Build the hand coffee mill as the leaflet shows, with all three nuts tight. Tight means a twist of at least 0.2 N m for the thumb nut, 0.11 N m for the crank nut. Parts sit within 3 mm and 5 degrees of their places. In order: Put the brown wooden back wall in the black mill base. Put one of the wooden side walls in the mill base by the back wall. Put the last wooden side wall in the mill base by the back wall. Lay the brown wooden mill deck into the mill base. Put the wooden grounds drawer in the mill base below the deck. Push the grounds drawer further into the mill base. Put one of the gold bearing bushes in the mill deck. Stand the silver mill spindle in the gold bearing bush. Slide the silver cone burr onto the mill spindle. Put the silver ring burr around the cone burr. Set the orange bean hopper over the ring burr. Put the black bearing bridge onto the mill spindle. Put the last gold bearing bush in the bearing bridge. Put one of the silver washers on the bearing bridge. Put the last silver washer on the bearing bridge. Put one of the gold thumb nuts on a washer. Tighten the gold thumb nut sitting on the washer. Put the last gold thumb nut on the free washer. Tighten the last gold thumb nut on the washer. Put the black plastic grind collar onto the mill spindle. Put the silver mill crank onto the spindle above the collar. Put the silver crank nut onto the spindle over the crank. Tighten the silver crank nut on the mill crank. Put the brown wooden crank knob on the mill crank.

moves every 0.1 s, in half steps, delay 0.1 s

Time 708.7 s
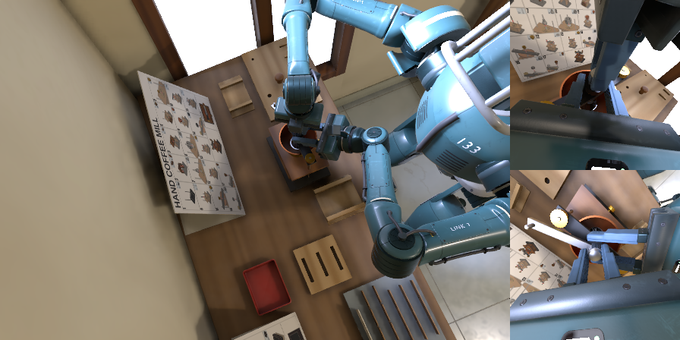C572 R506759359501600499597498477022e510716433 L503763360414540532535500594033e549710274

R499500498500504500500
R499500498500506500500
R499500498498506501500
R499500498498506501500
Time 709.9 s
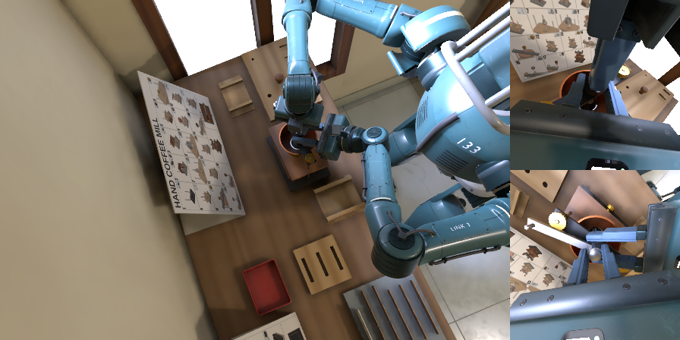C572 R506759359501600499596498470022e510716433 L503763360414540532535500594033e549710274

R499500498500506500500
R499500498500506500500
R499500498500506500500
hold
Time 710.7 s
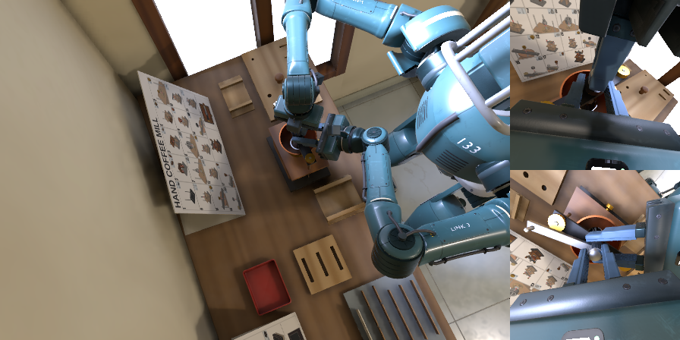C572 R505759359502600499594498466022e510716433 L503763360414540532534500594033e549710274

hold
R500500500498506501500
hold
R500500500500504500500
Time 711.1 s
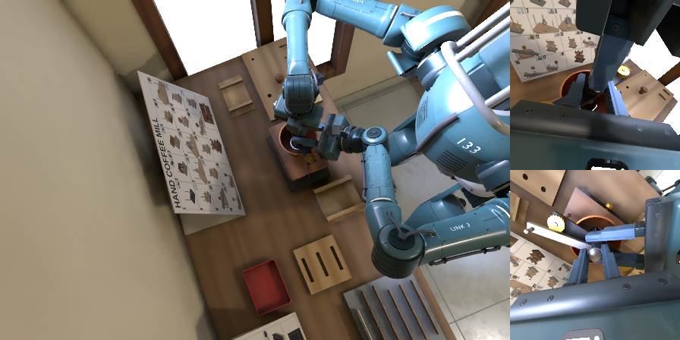C572 R506759359501600499593498463022e510716433 L503763360414540532535500594033e549710274

R499500498
hold
R499500498500502500500
hold
R500500500498504501500
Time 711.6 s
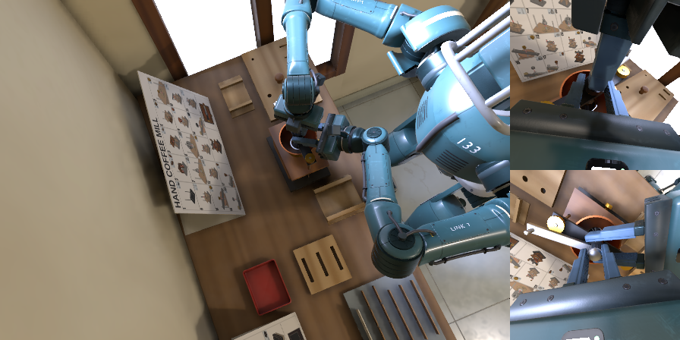C572 R505759359502600499592498462022e510716433 L503763360414540532535500594033e549710274

R500500500498506501500
R500500500500506500500
hold
hold
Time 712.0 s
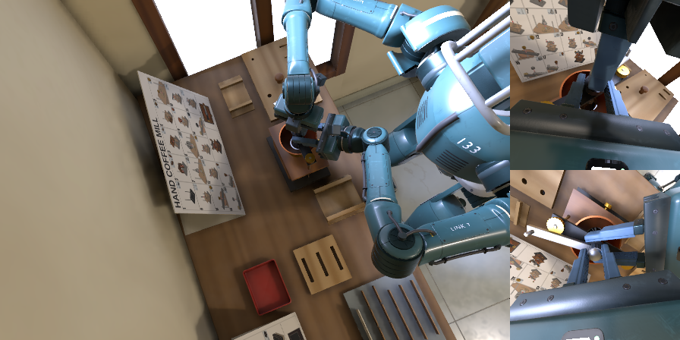C572 R506759359502600499591498459022e510716433 L503763360414540532535500594033e549710274

R499500498500502500500
hold
R499500498500504500500
R500500500
R500500500498506501500
hold
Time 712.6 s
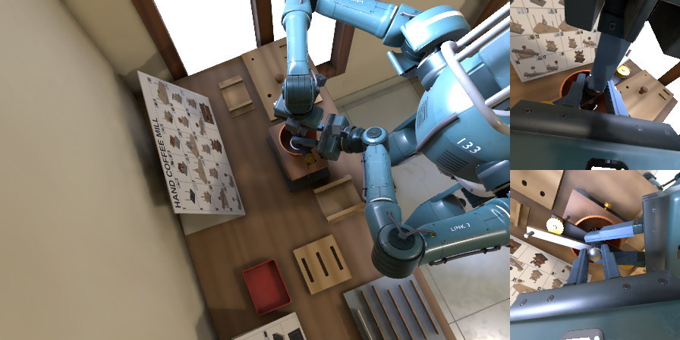C572 R506759359502600499591498458022e510716433 L503763360414540532535500594033e549710274

R499500498500504500500
hold
hold
R498500501500502500500
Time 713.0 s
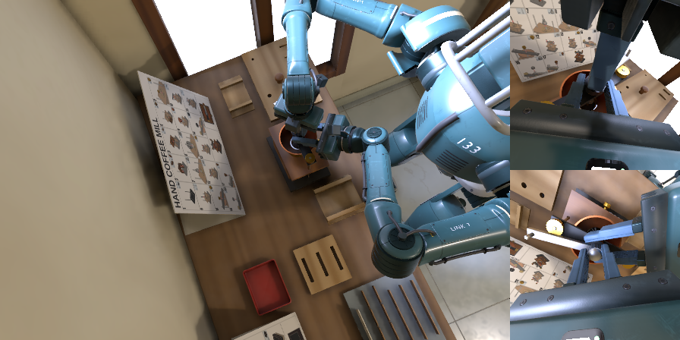C572 R506759359502600499589498455022e510716433 L503763360414540532535500594033e549710274

R498500501500504500500
hold
hold
R499500498501502502500
R499500498501504502500
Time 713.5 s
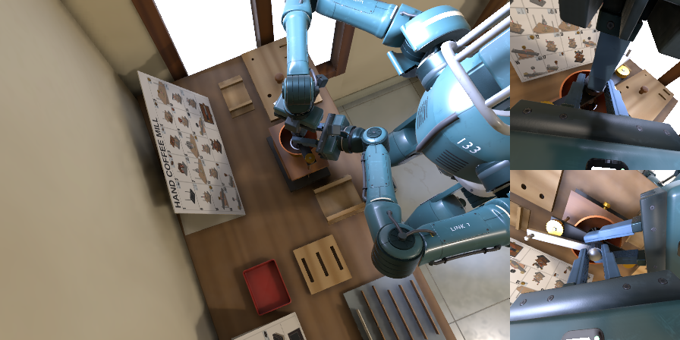C572 R505759359502600499589498454022e510716433 L503763360414540532535500594033e549710274

R497500499498506501500
R497500499498508501500
hold
R499500498501506502500
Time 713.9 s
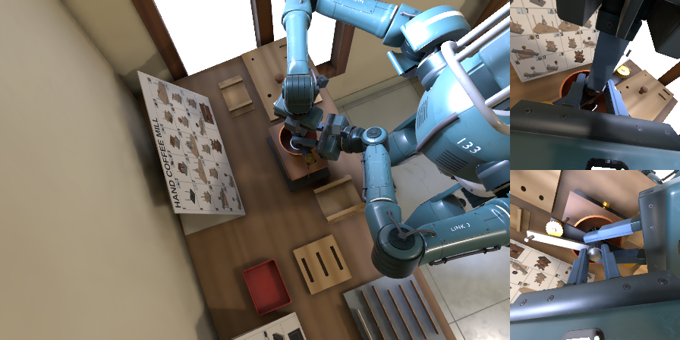C572 R505759359502600499587498451022e510716433 L503763360414540532535500594033e549710274

hold
R499500498500504500500
hold
R499500498498504501500
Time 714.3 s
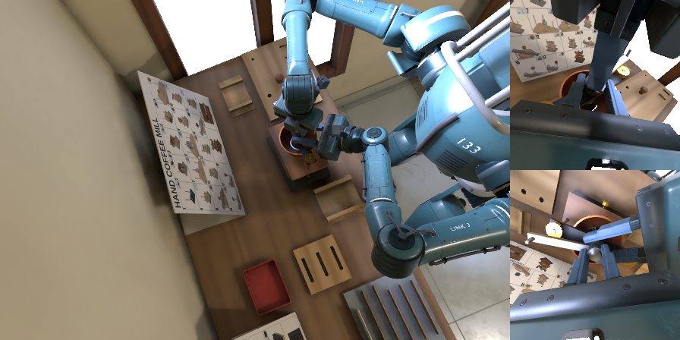C572 R505759359502600499586498449022e510716433 L503763360414539532535500594033e549710274

hold
hold
R499500498501504502500
R499500498501506502500
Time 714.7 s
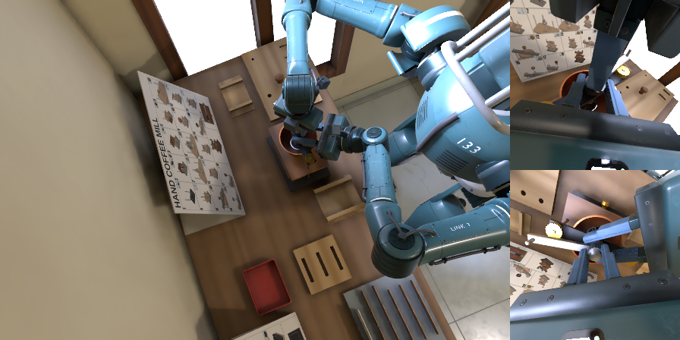C572 R505759359502600499585498447022e510716433 L503763360414540532535500594033e549710274

R499500498498506501500
R499500498498506501500
hold
R499500498500504500500
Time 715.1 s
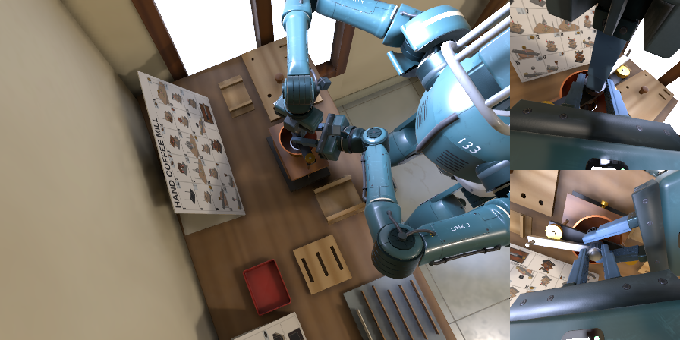C572 R505759359501600499583498444022e510716433 L503763360414540532535500594033e549710274

hold
hold
R499500498498502501500
R497500499498504501500
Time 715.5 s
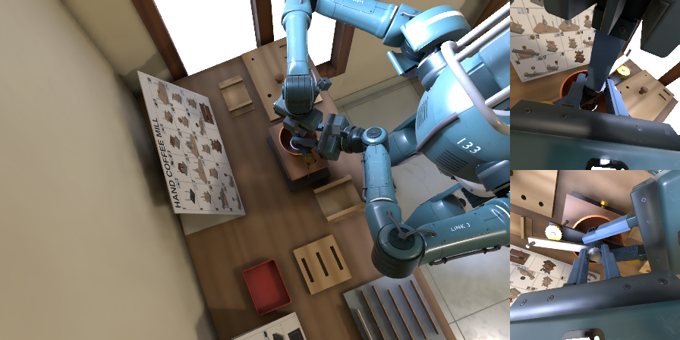C572 R505759359501600499582498443022e510716433 L503763360414540532534500594033e549710274

R497500499500504500500
R498500501501506502500
R498500501499506503500
R498500501498506501500
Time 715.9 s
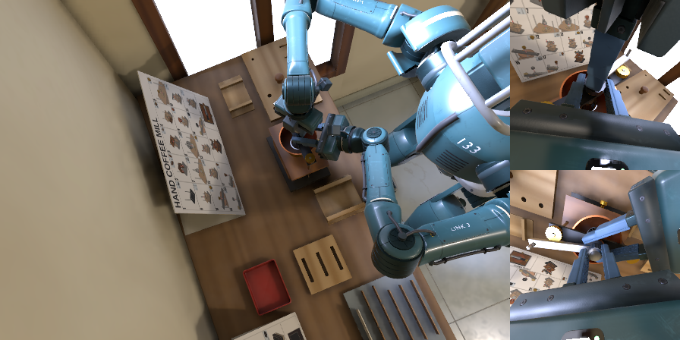C572 R505759359501600499580498441022e510716433 L503763360414539532535500594033e549710274

R497500499500506500500
hold
hold
R498500501499502503500
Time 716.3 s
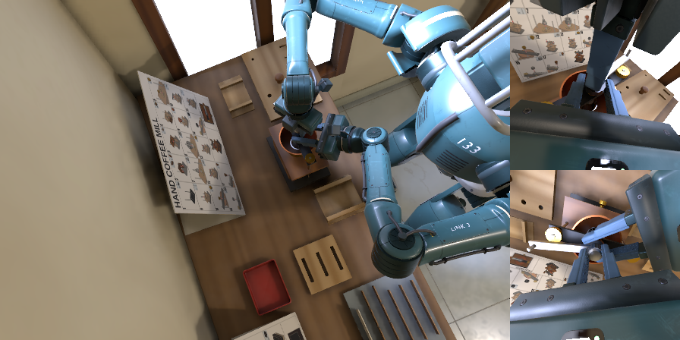C572 R505759359502600499579498439022e510716433 L503763360414540532535500594033e549710274

R498500501499504503500
hold
R498500501501504502500
R498500501501506502500
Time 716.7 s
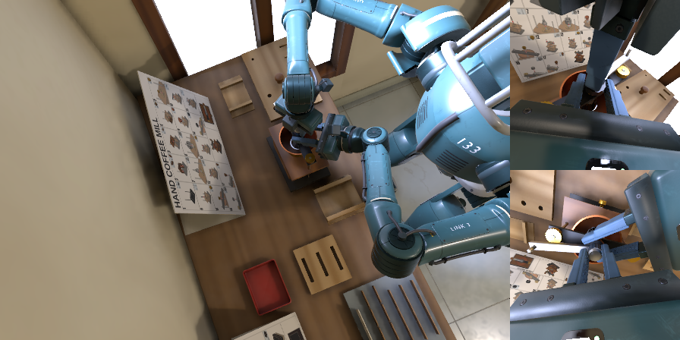C572 R505759359501600498578498437022e511716434 L503763360414539532535500594033e549710274

R498500501500506500500
R500500500500506500500
R500500500501506502500
R497500499501506502500
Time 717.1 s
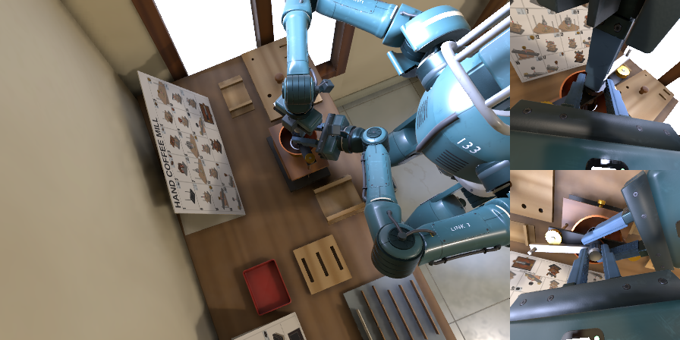C572 R505759359501600499575498434022e511716434 L503763360414539532535500594033e549710274

R497500499
hold
hold
R498500501498500501514
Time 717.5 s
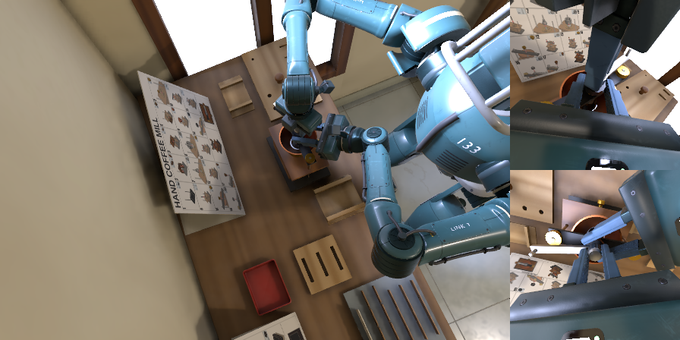C572 R505759359501600499574498433022e510716433 L503763360414539532534500594033e549710274

R498500501498500501504
hold
hold
hold
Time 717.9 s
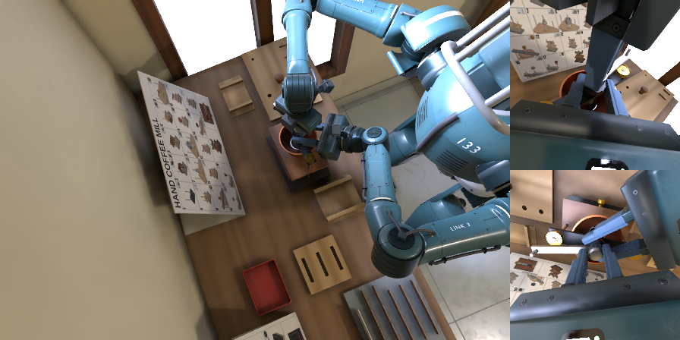C572 R505759359501600498574498433026e511716434 L503763360414539532534500594033e549710274

hold
hold
R499496498
R499494498
R501492497
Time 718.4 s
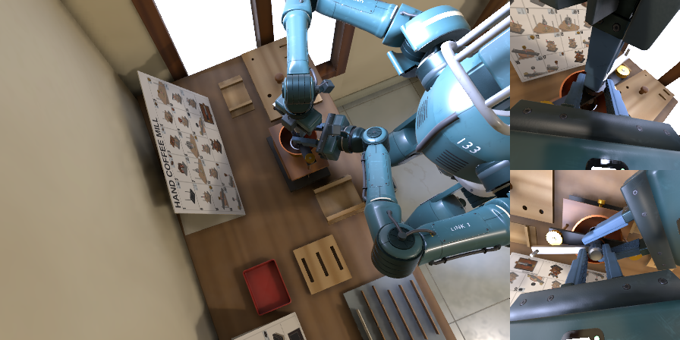C572 R505759359501600499574498433026e511716434 L503763360414540532534500594033e549710274

hold
hold
hold
R499498498500500500491
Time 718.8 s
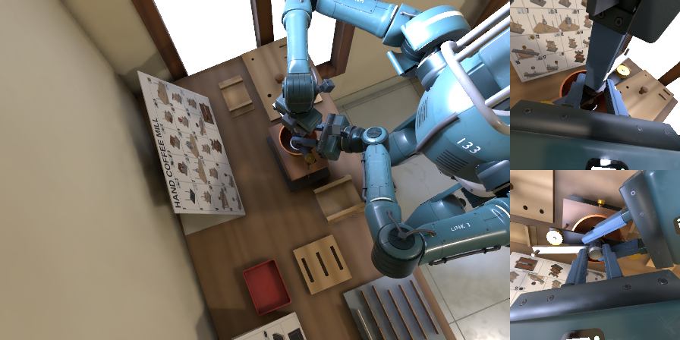C572 R505758359501600499574498433026e511716434 L503763360414540532534500594033e549710274

hold
hold
hold
hold
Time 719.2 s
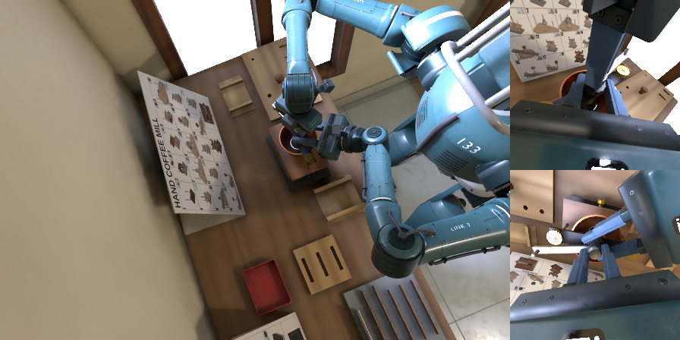C572 R505758359501600499574498433023e510716433 L503763360414540532534500594033e549710274

R499498498500502500491
hold
hold
hold
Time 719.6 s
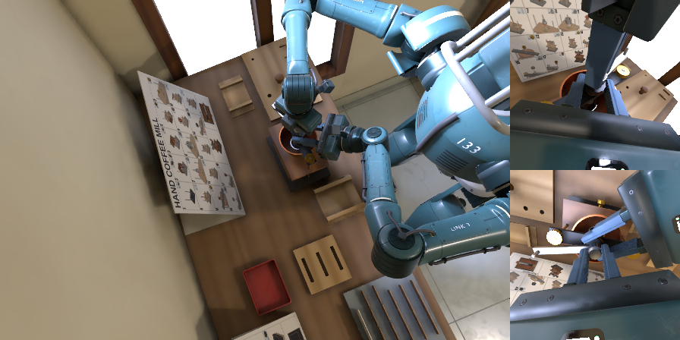C572 R505758359501600499574498432022e510716433 L503763360414540532534500594033e549710274

hold
hold
hold
hold
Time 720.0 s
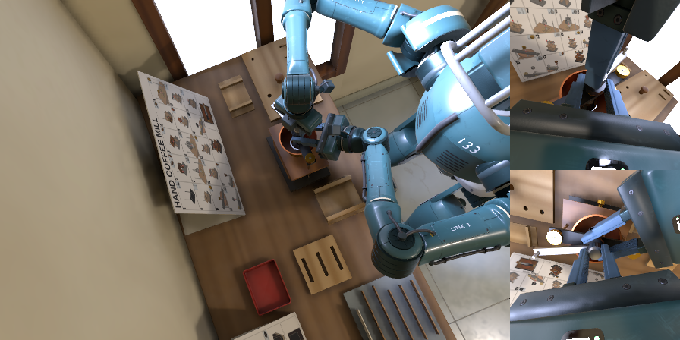C572 R505758359501600499574498432022e510716433 L503763360414540532534500594033e549710274

hold
hold
hold
hold
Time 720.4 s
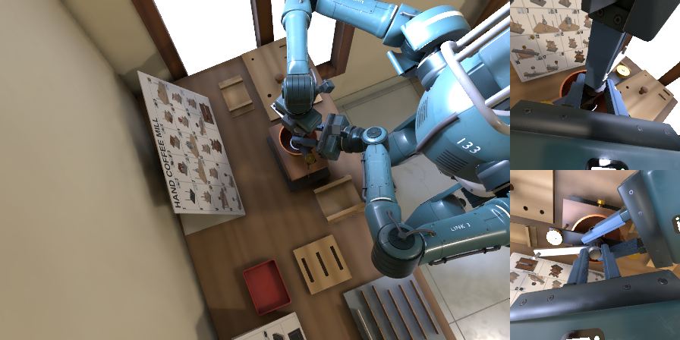C572 R505758359501600499574498432022e510716433 L503763360414540532534500594033e549710274

hold
hold
hold
hold
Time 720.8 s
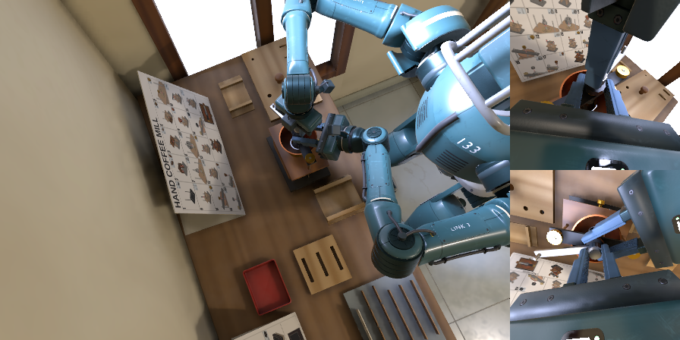C572 R505758359501600499574498432022e510716433 L503763360414540532534500594033e549710274

hold
hold
R500498500498510501500
R499498498498524501500
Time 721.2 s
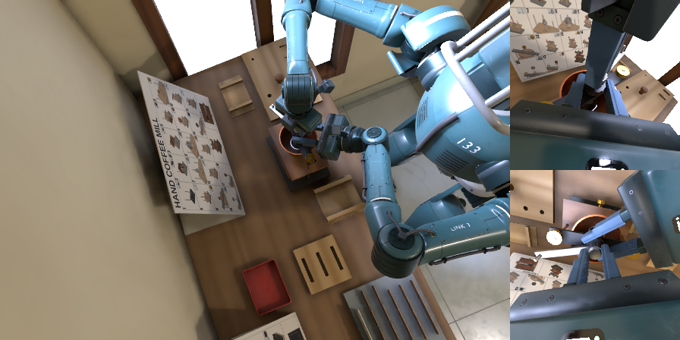C572 R505758359501600499573498432022e510716433 L503763360414540532534500594033e549710274

R499498498500538500500
R500498500501548502500e501490502
R500500500499542503500e503490505
R500500500498530501500 L500500500500500500504
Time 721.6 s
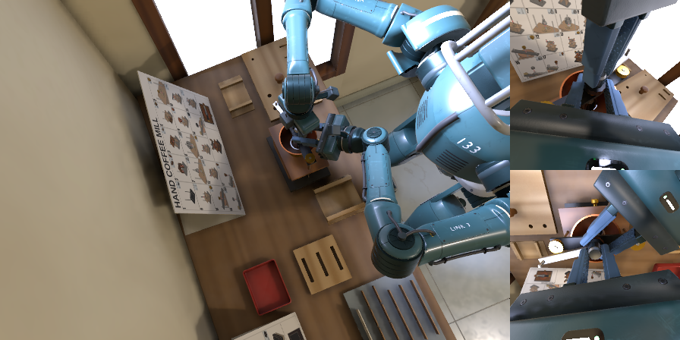C572 R505758359500600499551499414022e510715433 L503763360414540532535500594031e549710274

R500500500500526500500 L500500500
R499500498500524500500 L500500500502498499500
R500500500500524500500 L500500500502498499504
R500500500500492500500 L500500500500500500500
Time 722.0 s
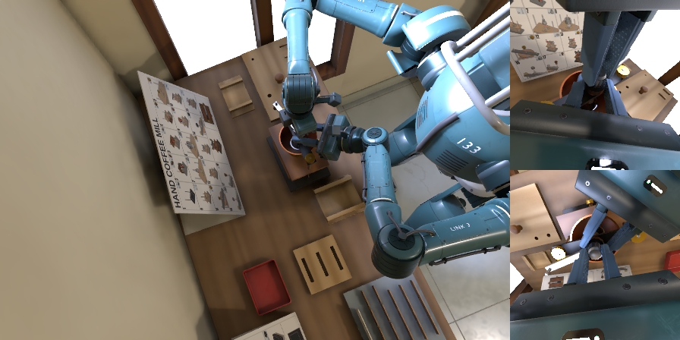C572 R505758359500600499535499406022e511714433 L503763360414540532535500594031e549710274

hold
hold
hold
hold
R500500500500502500500
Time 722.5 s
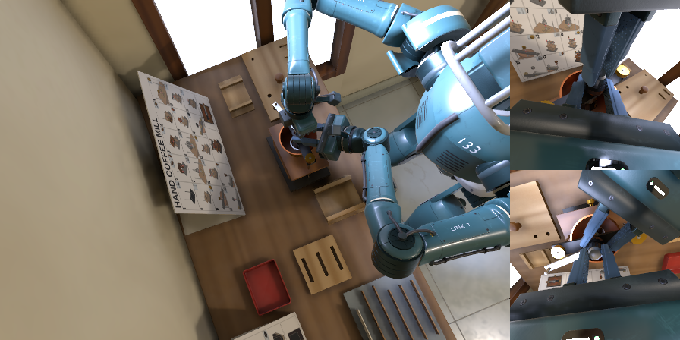C572 R505758359500600499539499408022e511714433 L503763360414540532535500594031e549710274

R500500500500506500500
R500498500500506500500
R500500500500506500500
hold
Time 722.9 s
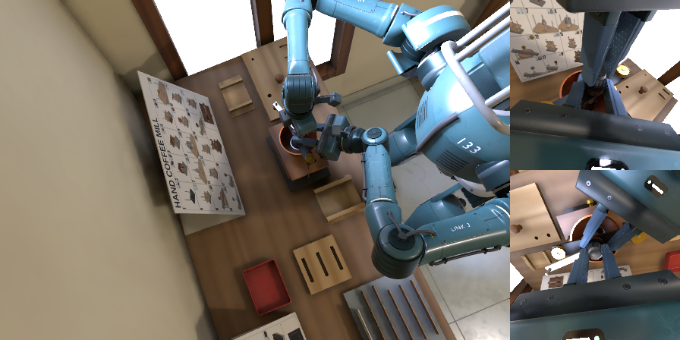C572 R505758359500600499537499407022e511714433 L503763360414540532535500594031e549710274

L500500500500500500515
L500500500500500500511
hold
hold
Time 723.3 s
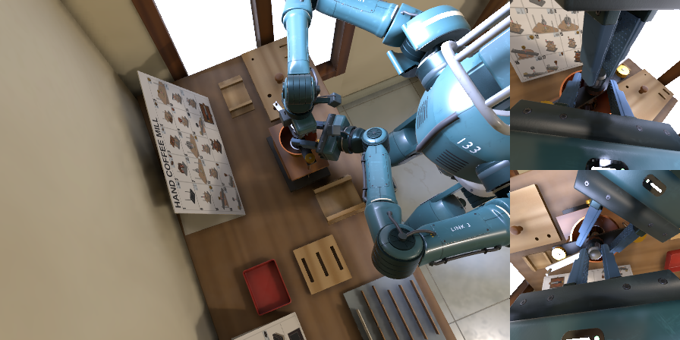C572 R505758359500600499535499406022e511714433 L503763360414540532535500594042e549710274

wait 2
L504498500
L508496498e502486503
L513492495500500500505
L519490494500500500504
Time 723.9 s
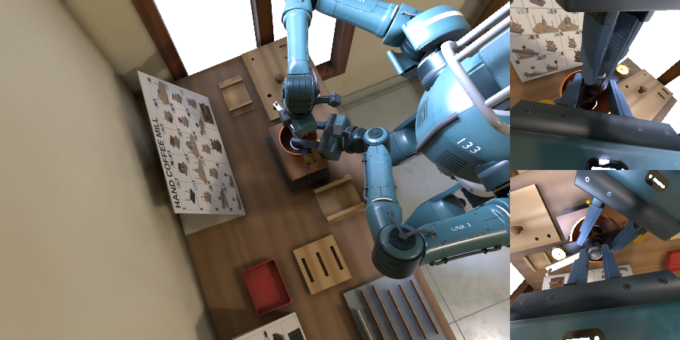C572 R505758359500600499535499406022e511714433 L504763360414539532535500594042e549709274

L525488491
L526488490
L526488490
L526488490500500500503
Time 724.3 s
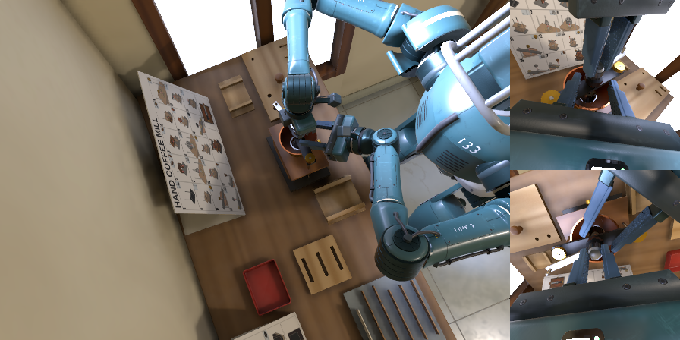C572 R505758359500600499535499406022e511714433 L509760358414540532535500594046e550706273

R500500500500504500500 L526488490
R500500500500506500500 L527490487499502498515
R500500500500510500500 L531492478495506491500
R500500500500512500500 L533494469491512484516
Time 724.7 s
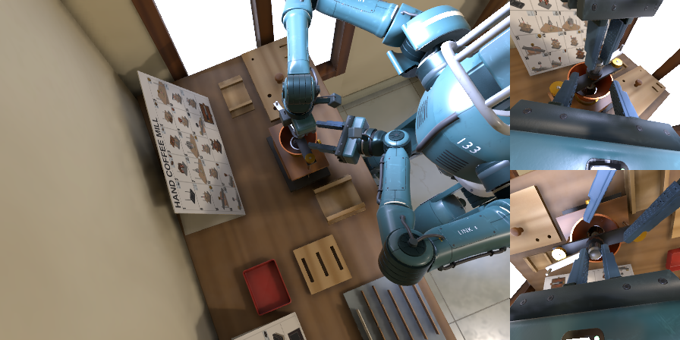C572 R505758359500600499533499406022e511714433 L515758356414540533536500593057e552704270

R500500500500512500500 L536492466489516481500
R500500500500512500500 L537492460489516481515
R500500500500514500500 L538492458489514481500
R500500500500514500500 L538494458491514480514
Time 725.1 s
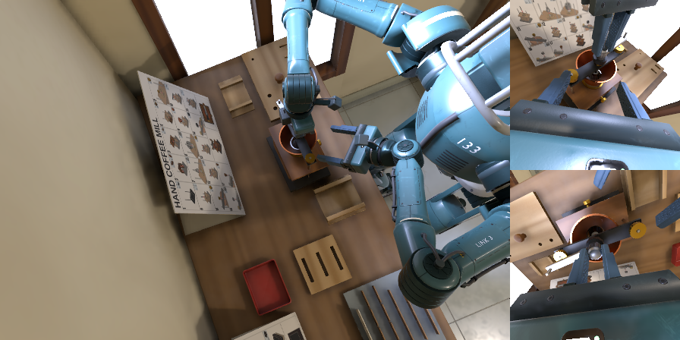C572 R505758359500600498525499403022e511714433 L522756348424553538545502589082e559695259

R500500500500514500500 L537494460491514480500
R500500500500512500500 L536494463490514483506
R500500500500510500500 L525496472493510488500
R502500499500508500500 L515496482498506492500e530474488
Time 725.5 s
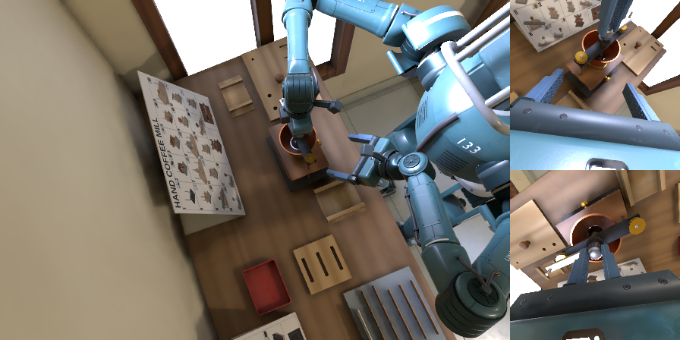C572 R505758359500600498515498401022e511714434 L531755339436566541555501584100e572686249

L507498492498502497500e515482498
hold
hold
R500500500
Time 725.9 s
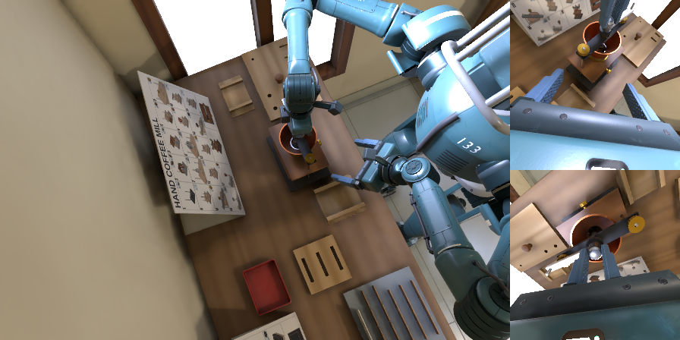C572 R505758359499600498511499401022e511714433 L533755337440568541557500582100e576683247

hold
hold
R500500500500500500514
R500500500500500500511
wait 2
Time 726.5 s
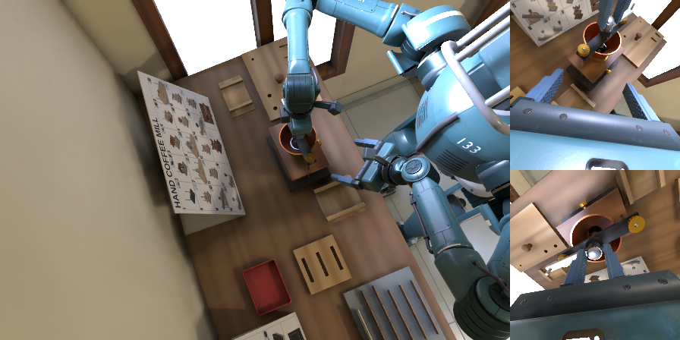C572 R505758359500600498511499401033e511714433 L533755337440568541557500582100e576683247

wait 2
R500496500
R500490500500500500505
R500482500
R501478502
